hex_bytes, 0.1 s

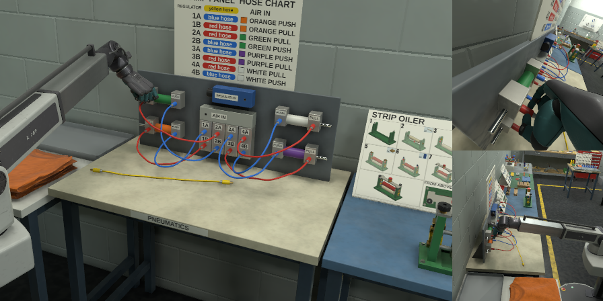R -283 517 1709, 3 94 33, 94 9 -34, 0, tips 17 36 105, 19 60 103, 7 33 70, -8 29 64, -18 31 56. Base. Camera 719, 2 38 93, 100 -4 0

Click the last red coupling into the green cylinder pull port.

7FD8047F0800800800FF58008008007F680D808800800800800800800800800800800800800
